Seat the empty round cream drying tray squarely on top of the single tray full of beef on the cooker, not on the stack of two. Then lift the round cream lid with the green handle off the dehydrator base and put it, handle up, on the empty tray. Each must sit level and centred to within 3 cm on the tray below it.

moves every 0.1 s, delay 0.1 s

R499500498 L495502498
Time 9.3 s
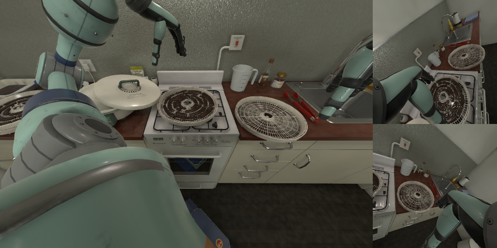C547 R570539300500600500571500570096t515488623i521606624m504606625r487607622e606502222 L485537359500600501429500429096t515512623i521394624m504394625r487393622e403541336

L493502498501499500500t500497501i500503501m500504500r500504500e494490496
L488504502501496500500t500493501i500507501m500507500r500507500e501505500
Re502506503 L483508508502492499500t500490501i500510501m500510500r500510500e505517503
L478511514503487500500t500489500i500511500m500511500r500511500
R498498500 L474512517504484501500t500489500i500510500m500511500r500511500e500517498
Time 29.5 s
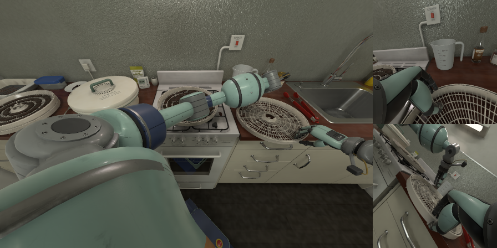C547 R625615332499589545455459579007t515535624i521558625m504556625r488557622e613536227 L589603396536591518545500411033t515477624i521429626m504429625r487428622e502570336

R498499473t505541477i497475488m501488494
R497499475r501493497
R498499480t504539477i498474487
R498499485r501494498
R498499490
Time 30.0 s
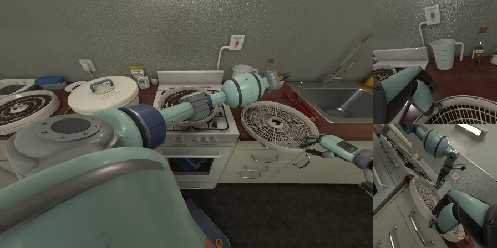C547 R625615321499589545455459579005t517538624i521559626m505555625r488555621e618534216 L589603396536591518545500411033t515477624i521429626m504429625r487428622e502570336

hold
hold
hold
Rt501521491i499485494m500494497r500497499 L499502498498499499500
Rt500501500i500499500m500499500r500500501 L500505498496498497500
Rt500499500i500501500m500501500r500501500 L501507498494496496500
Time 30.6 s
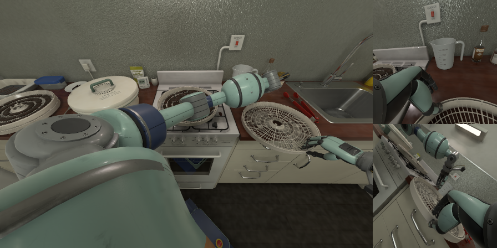C547 R625615320499589545455459579005t517537624i522559626m505556625r488555622e618533214 L589604396537591517546498411033t515477624i521429626m504429625r487428622e502570336

R500498499 L500511499493496496500
R504496501498499499500t500501499i500501499m500501499r500501499 L499514498494497496500
R510493504495497498500t500500499m500501500r500502500 L498518498497498498500
R515495507491495497500t500496500i500505500m500505500r500505500 L498517498
R517500509489495496500t498491500i500507500m500509500r500510500 L498514498
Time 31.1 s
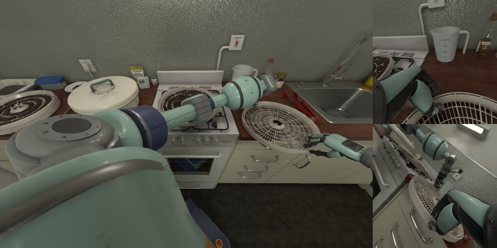C547 R628614321499591541452464580009t518535624i522561625m505557625r488557622e617531218 L591612396541591511550488414033t515477624i521429626m504429625r487428622e504571334

R513502508490496497500t498489500i499510500m500511500r500510500 L498508498
R508504505493497498500t498491501m500509501r500511500
R504502501i500504500
R500501498499500499500
Rm499501500
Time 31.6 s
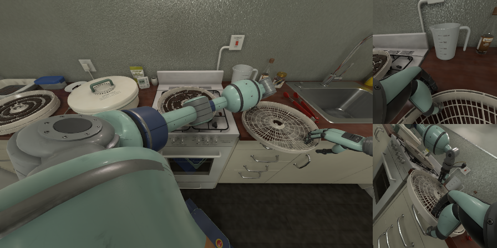C547 R634615324500596529446476580033t515523625i521571625m505570626r488571622e611533230 L591615396541591511550488414033t515477624i521429626m504429625r487428622e505573333

hold
Rt500505500i500499500m500498500r499498500 Lt500499500i500502500m500502500r500502500
Rt500507500i500495500m500495500r499495500 L497500497t500496500i500506500m500505500r500505500
Rm500495500r500495500 L498501498m500505500
R498499498t500506500i500495500m500494500r500495500 L498501498t500496500i500506500m500506500r500505500
Rt499505500i500495500m500494500r500495500 L498501497t500497501i500506500m500506500r500504500
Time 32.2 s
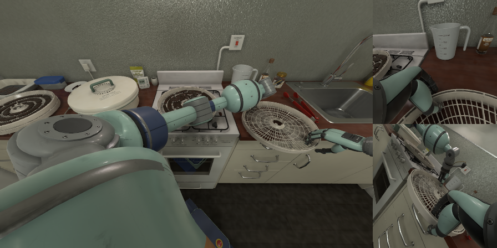C547 R634616324500596529446476581024t516528625i521568625m504566626r487568622e611533230 L591615396541591511550488414025t515474624i521433626m504433626r488432621e505573333

Rt499506500i500495500m500494500r500495500 Lt500497501i500506500m500506500r500504500
Rt500506500i500495500m500494500r500495500 Lt500496500i500506500m500506500r500504500
Rt500506500i500495500m500494500r500495500 Lt500495500i500506500m500506500r500504500
Rt500501499i500495500m500494500r500495500 Lt499494500i500506500m500506500r500504500
R498499498i500494500m500499499r500495500 L497500498t499494500i500507500m500501500r500504500
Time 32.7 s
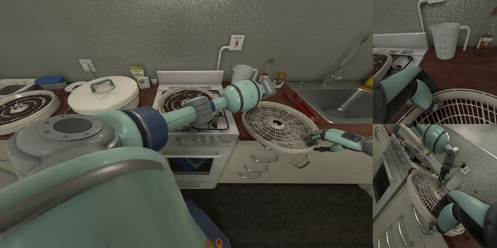C547 R634615325501596529446476581010t515535625i521561626m504558626r487560622e611533231 L591615396541590511550488414013t516470625i521442626m504442626r488439621e505573333

R498497497i500494500r500494500 L497498498t499492499i500502499m500500499r500505500
R499493497i500494499r500494500 L498494497t499496499i500504499m500503499r500505500
R499488497t501510497i499495498m500497499r500495500 L498488497t501481493i499512495m501508497r500507500
R498481498t503526490i498487494m501492497r501496498 L497480498t504467485i498521491m501512495r500508500
R497475498t505540480i498481490m501488495r501494497 L496474498t504467484r501506498
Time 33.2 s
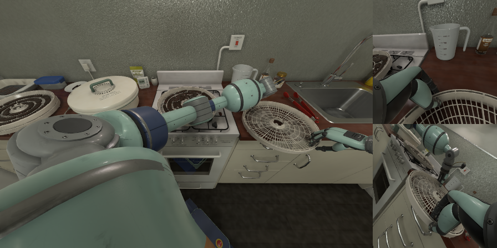C547 R634613324500596529446476581007t515534624i521554625m504556625r487552622e611530229 L591613395541591511550488415007t515466625i521445626m504444626r488445622e505572333

R497470498t505534480i499481490m501489495r501494497 L496469498t504466483i498520490m500511494r501507497e511479501
R499470497t506530481i499479489r500497499 L497467498t505461480i495521489m500512494r501508496e511477501
R499475498t500490504i500502501m499503502r499504502 L497472498t506457476i495522488r501507497
R500481498t500493504i500498501m499499502 L498479497t507455474i498522488m502513493
R499490498t500495504m499499502 L498489498
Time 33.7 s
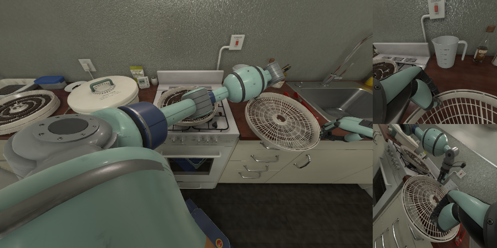C547 R634599324501596529446476581000t515547620i521553625m505551624r488547620e611521227 L590599395541591512550488414005t515467625i521448625m503446625r487449622e504566336

Rt502507498i499494497m500498499 L498495498499500499500i498523488
Rt504526488i499484493m501493496
Rt507540476i498476487m501488493
hold
R498504498502501502500t504522487i496485492m500496497r500505501
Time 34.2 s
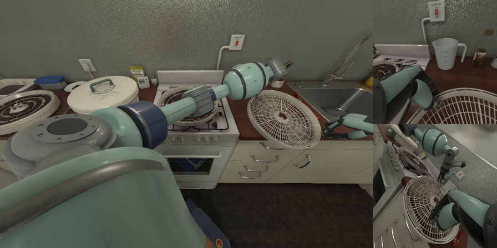C547 R634597324500596529446476581000t515549622i524550625m505550624r487551621e610520227 L590596395541591511550488414004t516467625i521448625m506446625r488450621e504565336

R499509498504502503500t502494500i499504499m499509500r500509500
R500514497506504504500t501475503i501515501m499515501r500520501 L498498498499500499500
R500515497506504505500t502473503i502517500m499519501r500515500 Lt507455474
R499516498506504506500m499513501r500510500
R499515499507504506500t500490501r500504499 L497498497
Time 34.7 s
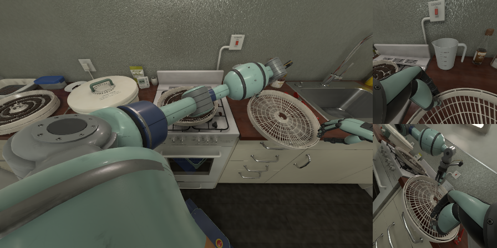C547 R634602325496593535451467581017t515532624i522563625m505565626r487568622e613526224 L590596396541590511550488414004t516467625i521448625m506446625r488450621e504565336

R499515498507504505500
R499516498506503504500
R497518499504502503500
R497519501 Lt508454473m498511494
R496517502
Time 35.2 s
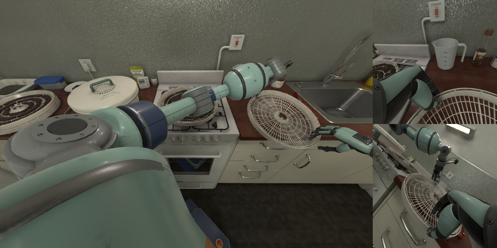C547 R634611326490589545459455579034t515522625i521571625m504571626r487572621e616538221 L590596395541590511550488414004t516467625i521448625m506446625r488450621e504565336

R495515501
R496509499 Lm501510495
hold
hold
hold
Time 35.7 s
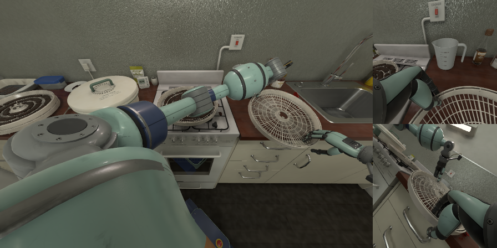C547 R634618327490588546459455579034t515522625i521571625m504571626r487572621e615544224 L590596395541590511550488414004t516467625i521448625m504446625r488451621e504565336

Rt500503500i500499500m500497500r500499500
Rt500506500i500495500m500494500r500495500
Rt500506500
Rt500505500i500495500m500494500r500495500
Rt500505500i500495500m500494500r500495500
Rt500504500i500495500m500494500r500495500
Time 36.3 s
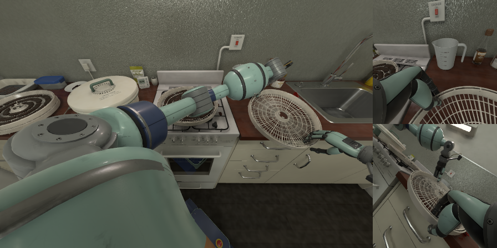C547 R634618327490588546459455579022t515529625i521567625m504564626r487566621e615544224 L590596395541590511550488414004t516467625i521448625m504446625r488451621e504565336

Rt500504500i500495500m500494500r500495500
Rt500505500i500494500m500494500r500495500
Rt500505500i500494500m500496499r500495500
Rt500505500i500494500m500499499r500495500
Ri500499500r500495500
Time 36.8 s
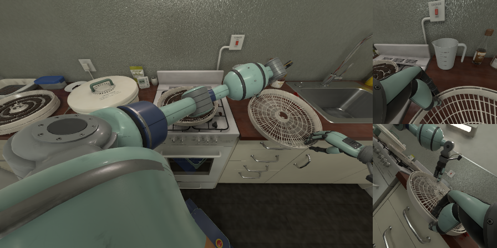C547 R634617327490588546459455579009t515535625i521559626m503558626r487559621e615544224 L590596395541590511550488414004t516467625i521448625m504446625r488451621e504565336

Rt501516494i499490496m501492497r500493500
Rt503531485i498481492m501487495r501495498
Rt506541475i498474487m501484492r502492497
Ri499476488m501485493r502491496
R498498497t506540476i499475487r501493497
R498496497499501500500m502485493
R499493496498501499500r501493497
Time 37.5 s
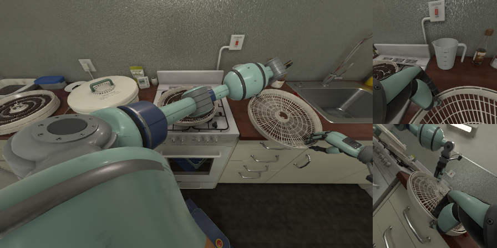C547 R634617327490588546458455579004t515538624i520557625m504557626r487556622e615544224 L590596395541590511550488414004t516467625i521448625m504446625r488451621e504565336

R500489495497501498500
R500482495495501498500
R499477495493500498500
R498473496492500497500
R499471496491501496500
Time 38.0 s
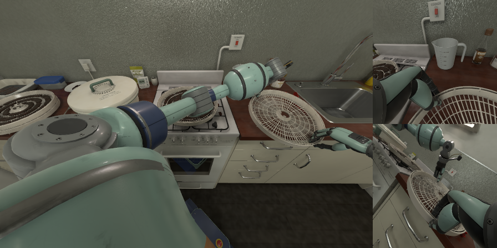C547 R634611326493592539458462582004t516538624i522557625m506557626r488556622e614535224 L590596395541590511550487414004t517466625i521447625m504447624r488451620e504565336

R498473496491501496500
R498476497493500496500
R499482497495500497500
R500488498496501498500
R500495497t504539477i498475488r501492496
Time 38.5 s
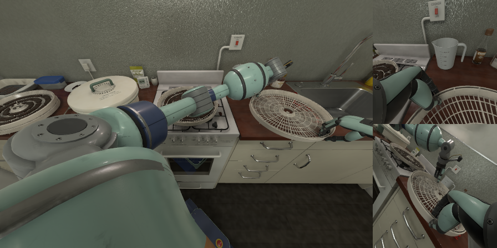C547 R635599325499596526456476586004t516538624i522557625m506557626r488556622e611520227 L591596395542590510550487414003t517465624i521447626m504447625r488452620e504565336

R499497497
hold
Li498526486m500509496r500502499
R497499497 L495498499
R491498498 L490496501
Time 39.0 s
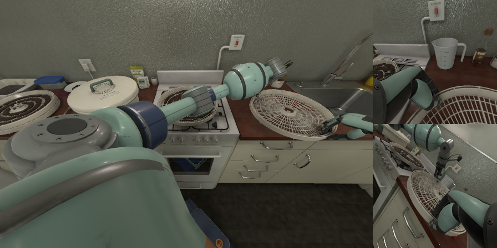C547 R635597325500597524456478587004t516538624i521557625m506557626r488556622e610519227 L591596395542590510550487414003t518465624i521446626m504447625r488452620e504565336

R483496500 L482494504500500500500
R473493503 L472490508500501500500
R464489506500502500500 L463487511
R455487509500503500500 L456486513500501499500t505456474m501508496
R449487510 L451487515
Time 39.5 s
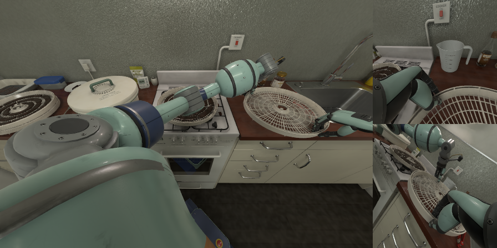C547 R624595327500597524456478587004t516538624i520557626m506557626r488555622e608513227 L581593398541590510549487414003t518465624i521447626m503447625r488452620e495567341

R446490510500502500500 L448491516500502500500e465502513
R445494510500503500500 L446495517e462500512
R446497511 L445497516499501500500
R447499512500502500500 L445498514499501500500
R446499511500503500500m499484492 L447499514500502500500
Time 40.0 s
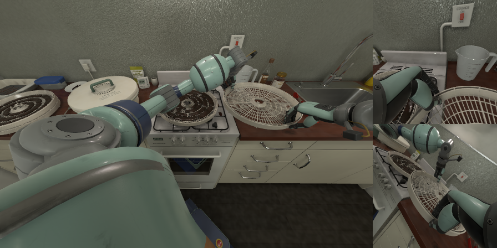C547 R597591334501597524459478589004t516538624i520557626m506557626r487556622e601504231 L556590406542590508546487412003t518465624i521447626m503447625r488452620e472571348

R445499511 L448500514500502500500
R444499512500502500500 L448501514
R443499513500503500500m503486493 L448500513500502500500
R444499512 L449500513e466493499
R445499509500502500500e477507524 L450501513499502499500t503457475r500501500e468493498
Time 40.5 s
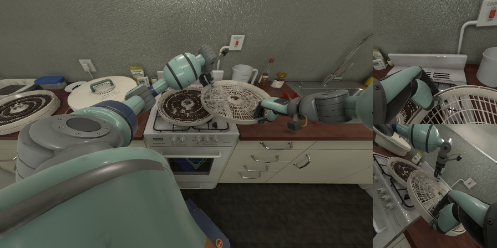C547 R569591341502597524462479590004t515538624i520557625m502556626r487555622e589499242 L529590414542590507544487411003t518465624i521446626m503447625r488452620e448571349

R444499509500502500500 L451500513499502499500e472494496
R439500509500503500500t505539478i499476488m500485492e481517525 L452499513500501500500e476494496
R439500509e484522524 L451499513500502500500e477491495
R443501510500502500500e486528524 L451501512i497527485m502510495r501503499
R446500511500502500500t505540477m502487493e486532524 L450501511500502499500
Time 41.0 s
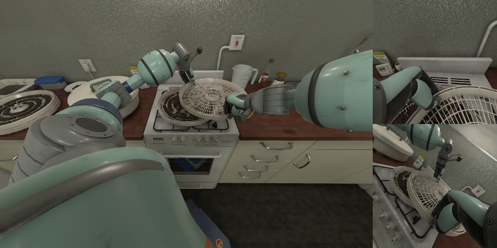C547 R540590348503597524465479591004t516537624i521556625m503556626r488555621e580504252 L504590422542590505540486410003t517464624i521445626m503446625r487451621e426565346

R449500511501502500500e486535523 L451502510
R456502509501502500500e488537520 L457504509
R463506506e491537516 L465507508499501500500
R475513503e495539513 L474513505
R484518503e499540509 L481517503
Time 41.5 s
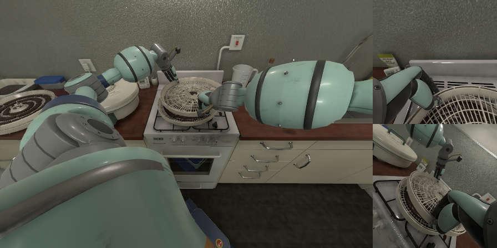C547 R515592353504597523468479592004t516537624i521556625m505556626r488554621e573519262 L482592428543590504538486409003t518464624i522445626m505446625r488451621e411556341

R491520502e501539506 L487519501
R494518500e501534504 L490516500t502459476m500511494
R496514499e501526502 L493513500
R498510499e501520501 L495509500501500499500
R499505498e502515500 L496505498
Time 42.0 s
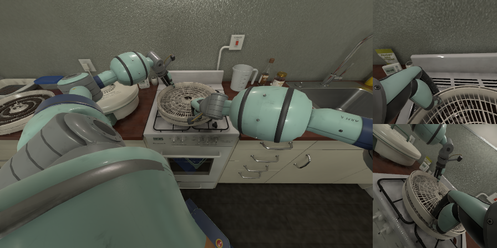C547 R510601355504597523468479592004t516537624i521556625m505556626r488555621e572535265 L476601430543590503538486408003t518464624i522446626m505446625r488451621e408555339

Re501507500 L496503498
hold
L497503499
Rt503531485i499482492m500489495r501495498 Lt500467484i497521490m500508496
Rt501511497i500494498m500496499r500498499 Lt500488496i499507497m500503499r500501500
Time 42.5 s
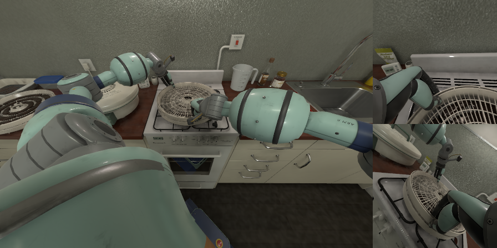C547 R510601356504597524468478592004t516537624i521556625m505556626r488555621e572537266 L476601431543590504537486408003t518464624i522446626m505447625r488451621e408555339

R499501498t500499500i499500500m500501500r500501500e503512499 Lt500501500i500499500m500499500r500499500
Ri497501500e502514500
Rm500501499r500501500e502512500 Li500499500m500499500r500498500
Rt500500499i500501500r500501500e501512500 L498502498t499499499i500499500m500499500
R499500498t500498500i500503500m500503500r500503500e502512499 L498501498t499501499i500497500m500496500r500497500
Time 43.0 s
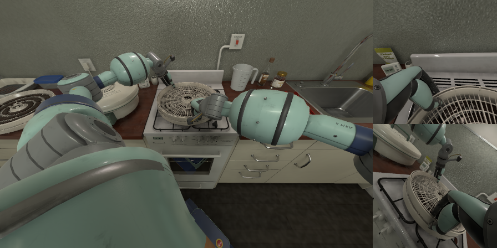C547 R510601355504597524468478592009t516535624i521559626m505558626r488556621e573540265 L476601431543590504537486408008t518468625i522444626m505445625r488450621e408555339

R499499498t499494499i500507499m500507499r500507500e502511499 Lt498504499i500492499m500492500r500491500
R499498498t499490500i500510499m500510499r500511500e503512498 L497498498t497507500i499489499m500489500r500489500
R499492497t499490500i500511499m500510499r500511500e502513499 L497490498t498509500i499489499m500489500r500485501
R499482498i500507500r500509500e503510498 L497478498t498508500i499491500m500491500
R500473496i500502500e504503498 L495466497501499501500t499504500r500490500
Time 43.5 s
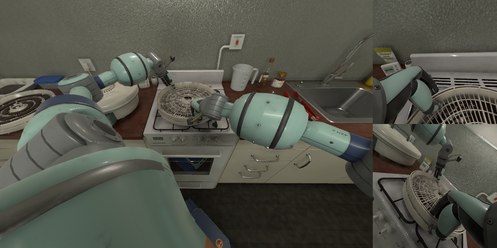C547 R510600355504597524468479592027t515526624i521569625m505568625r488567621e574545264 L476600431543590504537486408025t516474624i521434625m505434625r488438621e409555339

R504468492m499501501r500502500e508494497 L492459494501498502500
R514467485e519488491 L488450494501495503500m499499500
R525472478 L483447493501493504500
R532476473 L477447490502492506500t500499500
R535480470 L470455486501491506500
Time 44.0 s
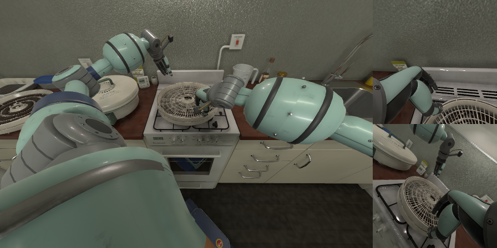C547 R516585350504597524468478592033t515523624i521571625m504571626r488572621e583540260 L472577429539592508544489411034t515478624i521429625m504429625r488429621e408549340

R535482470 L460467482501491506500
R534483470 L453479478502491507500
R531484472 L449491477502492507500e476464478
R527485475 L448499477502492505500e479468475
R519490482 L449500477501493505500
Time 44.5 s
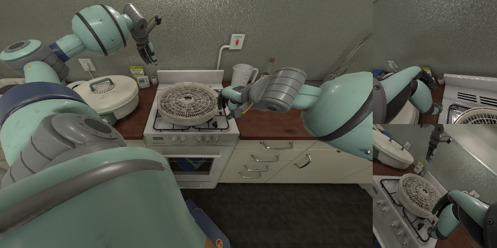C547 R535575335504597524468478592033t515523624i521571625m504571626r488572621e601534245 L452562421525596516559498419033t515477624i521429625m504429625r488428621e396529329

R511495489 L451501478501493506500
R504498495 L450501480501493506500
L448501480501493506500
L449500478501492506500
L450498477501492506500
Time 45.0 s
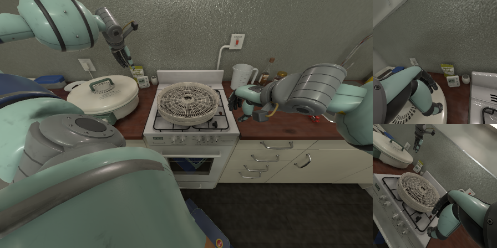C547 R541572329503597524468478592033t515523624i521571625m504571626r488572621e606532238 L425562411513597521569506428033t515477624i521429625m504429625r488428621e386513310

R499500499 L450499477501492506500
L450501479501493505500
L453506482501493505500
L459511485500493505500
L470511488500495504500
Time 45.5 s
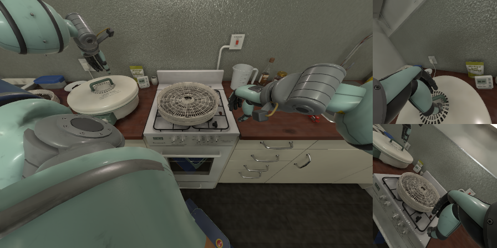C547 R541572330504597524468479592033t515523624i521571625m504571626r488572621e606533239 L398563400501597525578515439033t515477624i521429625m504429625r488428621e382506294

L481507491500497502500
L490503495
hold
L499499499500500501500
hold
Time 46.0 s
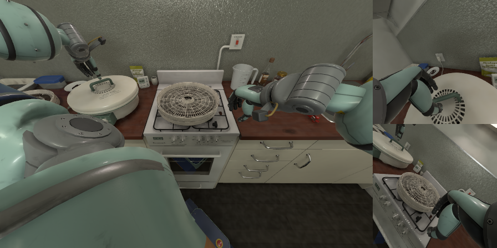C547 R541572330504597524468479592033t515523624i521571625m504571626r488572621e606533239 L389567396496597524580518443033t515477624i521429625m504429625r488428621e381505291

hold
L498507502500501500500
L497515505500502500500
L497521507500503500500
L497523508500504500500
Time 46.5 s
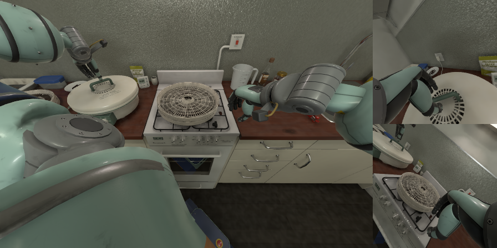C547 R541572330504597524468479592033t515523624i521571625m504571626r488572621e606533239 L389570398496597524579518442033t515477624i521429625m504429625r488428621e381506292

L496521507501504500500
L496516505501503500500
L497508502
hold
L499500499
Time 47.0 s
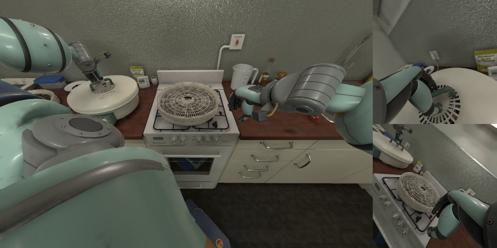C547 R541572330504597524468479592033t515523624i521571625m504571626r488572621e606533238 L388580401497597525576518437033t515477624i521429625m504429625r488428621e381510296

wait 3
Lt500498500i500503500m500503500r500502500
Lt500496500i500504500m500504500r500504500
Li500504500m500504500
Lt500496500i500504500m500504500r500504500
Lt500497500i500504500m500504500r500504500
Lt500497500i500504500m500504500r500504500
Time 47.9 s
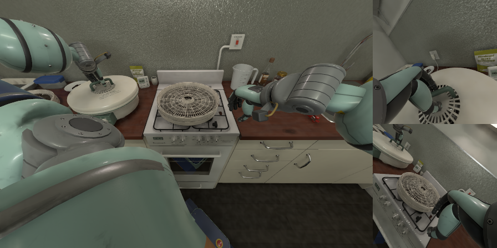C547 R541572330504597524468479592033t515523624i521571625m504571626r488572621e606533238 L388580401497597525576518437025t515473624i521433625m504433625r488433621e381510296

Lt500497500i500504500m500504500r500504500
Lt500497500i500504500m500504500r500504500
Lt500497500i500504500m500504500r499504500
Lt500497500i500504500m500504500r499504500
Lt500497500i500504500m500504500r500504500
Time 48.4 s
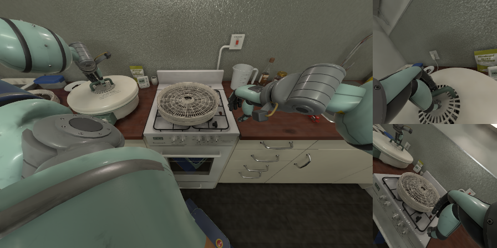C547 R541572330504597524468479592033t515523624i521571625m504571626r488572621e606533238 L388580401497597525576518437014t515469624i521439625m504440625r488439621e381510296

Lt500496500i500505500m500504500r500504500
Li500505500m500505500r500504500
Lt500496500i500501500m500505500r500499500
Lt499496500i500499500m500505500
Lt499496500
